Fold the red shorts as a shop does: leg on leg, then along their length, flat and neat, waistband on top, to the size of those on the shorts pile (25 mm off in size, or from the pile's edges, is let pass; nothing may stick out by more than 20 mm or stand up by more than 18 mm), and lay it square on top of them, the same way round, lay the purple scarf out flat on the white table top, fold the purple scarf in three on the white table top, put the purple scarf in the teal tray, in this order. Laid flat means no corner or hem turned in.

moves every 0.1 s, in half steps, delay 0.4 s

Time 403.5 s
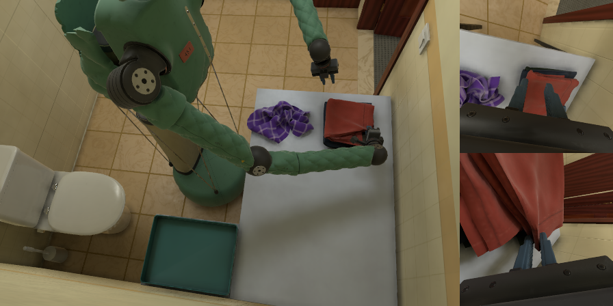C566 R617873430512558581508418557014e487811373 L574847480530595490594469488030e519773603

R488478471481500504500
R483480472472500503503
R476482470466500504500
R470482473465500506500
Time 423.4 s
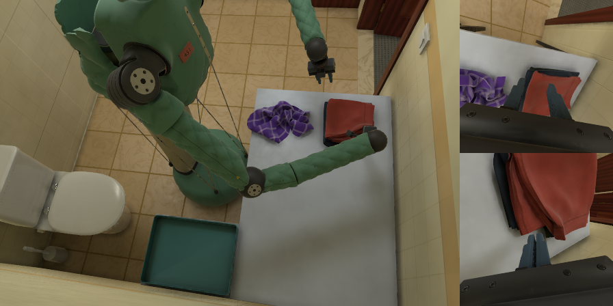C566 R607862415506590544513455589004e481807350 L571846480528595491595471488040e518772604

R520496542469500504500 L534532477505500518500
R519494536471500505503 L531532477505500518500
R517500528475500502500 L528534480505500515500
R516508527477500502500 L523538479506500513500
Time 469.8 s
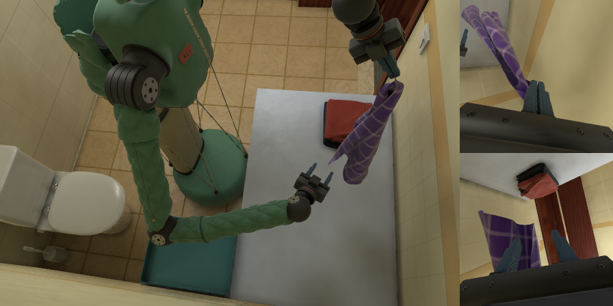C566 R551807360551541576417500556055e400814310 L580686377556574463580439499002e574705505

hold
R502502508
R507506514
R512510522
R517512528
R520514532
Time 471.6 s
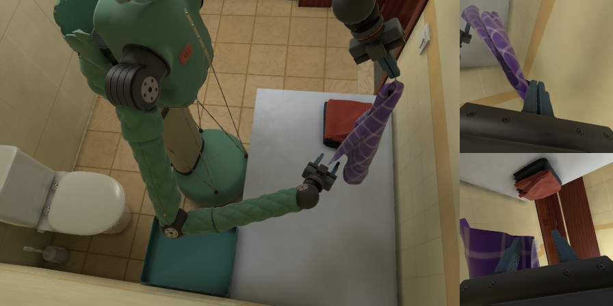C566 R560815373551541576417500556055e408819317 L580686377556574463580439499002e574705505

R499496502500500500468
hold
R498498503
hold
hold
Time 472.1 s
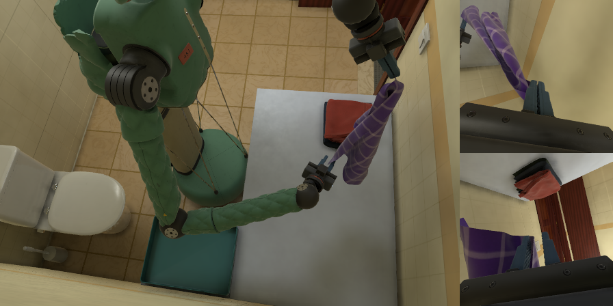C566 R560815373551541576417500556014e408819317 L580686377556574463580439499002e574705505

hold
hold
hold
hold
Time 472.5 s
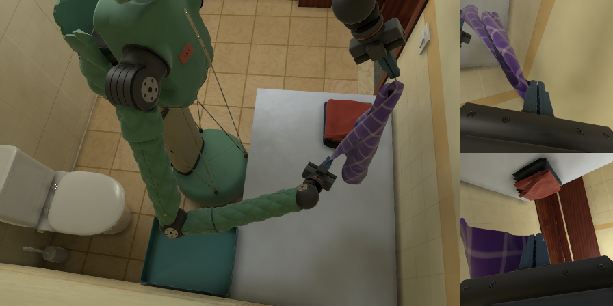C566 R560815373551541576417500556002e408819317 L580686377556574463580439499002e574705505

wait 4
R498494496496500499500 L497498512
R499490487494502498500 L497502522
R498486477491502496500 L499506535502498501500
R496482469488500497500 L501510546
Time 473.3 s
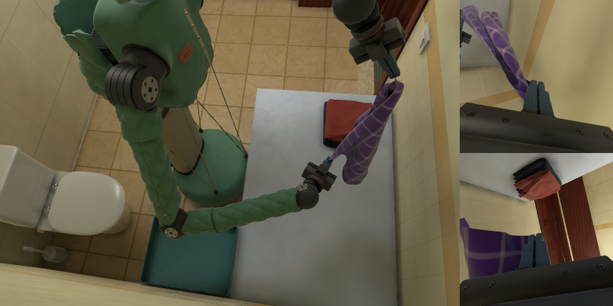C566 R560815373551541576417500556002e408819317 L580686377556574463580439499002e574705505

R494478465485500497500 L499512552503500499500e501498550
R494480465483502496500 L499516552504500501500e499482559
R495480463484502495500 L498516554
R495480463484500495500 L499522552e497514548
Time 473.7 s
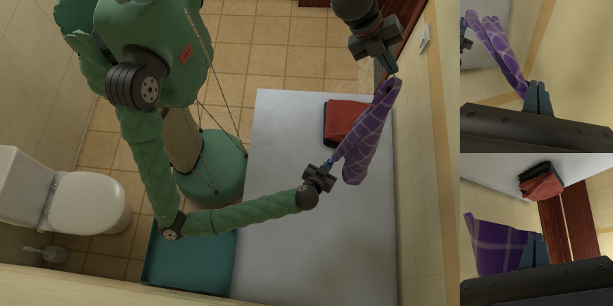C566 R560814369552544573418504556002e408818315 L580688381556574464580440499002e574706508

R497482465484500495500 L499524549503500502500
R499480466484502495500 L503526550
R498480470484502495500 L503526547503498502500
R496482469483502496500 L501530550
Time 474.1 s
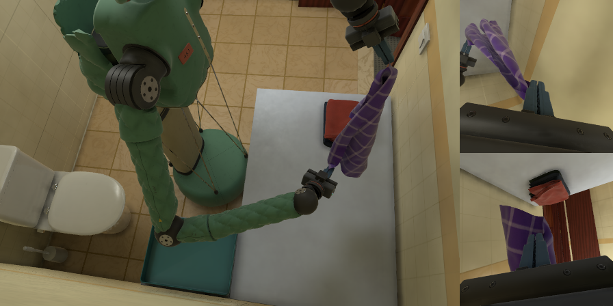C566 R559810361554550568418513556002e407812309 L580692392556575465580440498002e574704520

R495482471485502497500 L497528548502500501500
R494482470484502495500 L497526548502500501500
R494482472484500495500 L497528546503498502500
R496482473483500496500 L497530541
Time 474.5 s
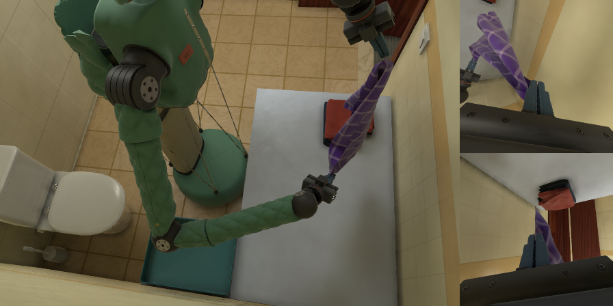C566 R558806353557556561419522555002e406808303 L581698402555577468580441497002e573707530

R499482473483502496500 L498532537502500501500
R496482473484502495500 L498534539503500502500
R495484475484502495500 L496536538
R495484478484500495500 L496534536503498499500
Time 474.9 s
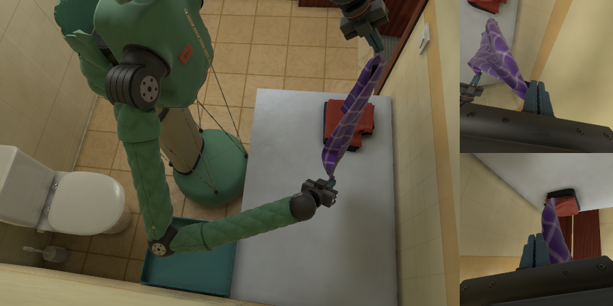C566 R558803346559560554420531552002e404803299 L581705411555578469581441497002e572712540

R496484481485500497500 L496536536503498499500
R497484479485502497500 L497536534503500502500
R498486482484502495500 L497538534503500502500
R498486484484502495500 L495540533
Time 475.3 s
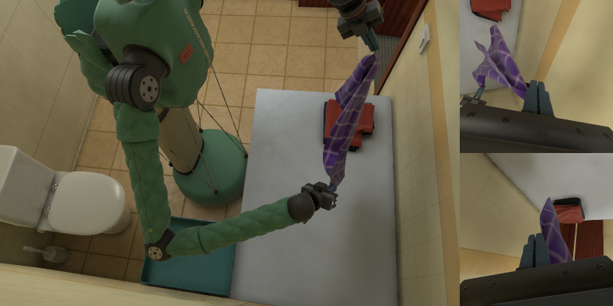C566 R557800340561564546422539549002e403799295 L581713418554579471581442496002e570717548

R497486486484502495500 L494542532503498502500e488520530
R497486483483500496500 L492544531
R496488481483500496500 L493548529503498502500
R497488483484502495500 L493554529
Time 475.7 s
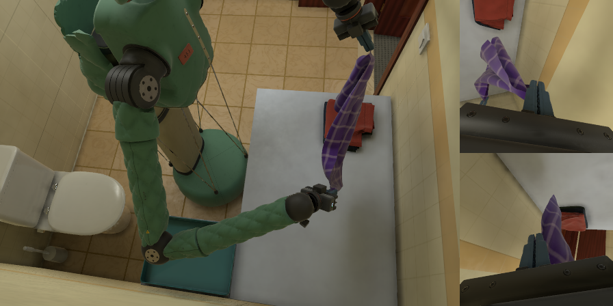C566 R557798335564567538424547545002e402795292 L580722425554580473582443495002e568721555

R497486486484502495500 L493552529503500499500
R497486486484502495500 L495554530504500501500
R498486484484502495500 L493554529
R497488483483500496500 L493558529503498502500
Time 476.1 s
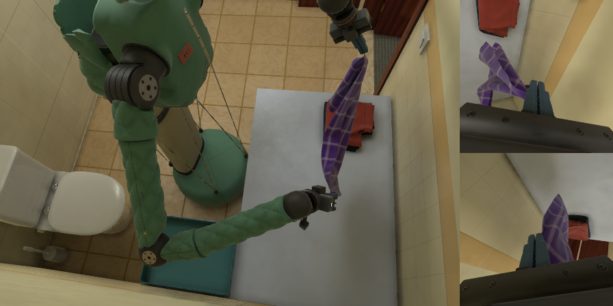C566 R556795331566569530426554539002e401792290 L579732431553581475582444494002e565725562

R497486486483500496500 L491562528
R498486489486502496500e512504500 L492564526502500501500
R498488489486502496500 L491566525502500501500e483526522
R498490489483502496500 L491566525504498501500
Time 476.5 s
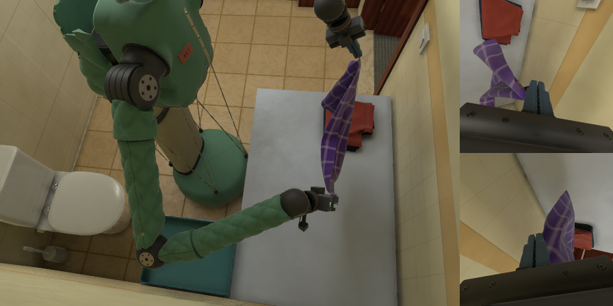C566 R556793328569570521428561534002e400789288 L578745436553582478583444493002e561731569

R498488489483502496500 L492566523
R498488492484500495500 L490568522503500502500
R498490492484500495500 L492572523
R497490493484502495500 L493570522502500501500e479544515
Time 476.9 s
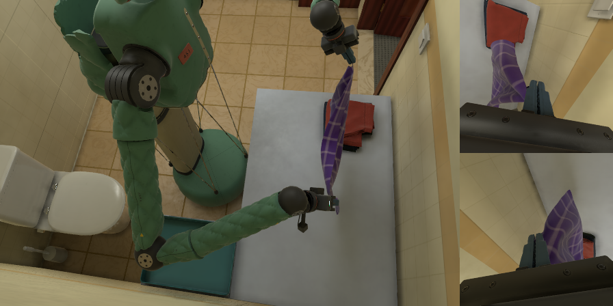C566 R556791324571570512430566527002e399788286 L577759441553582480583445492002e557737575

R497490493484502495500 L493570522504498501500
R499490494486500496500 L491564521
R498492496489500498500 L493550514
R497494498492502497500 L495536508
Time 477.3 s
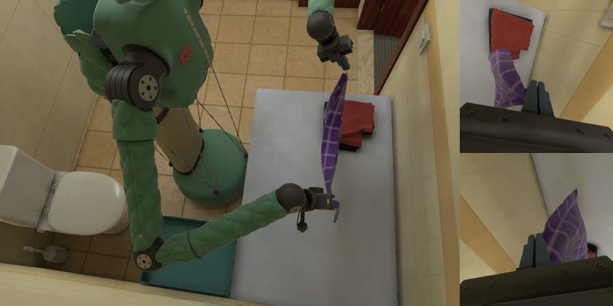C566 R556790322573568504432571520002e399786285 L576775446552583482584446491002e553743580

L495518504502500501500
hold
hold
L498498503
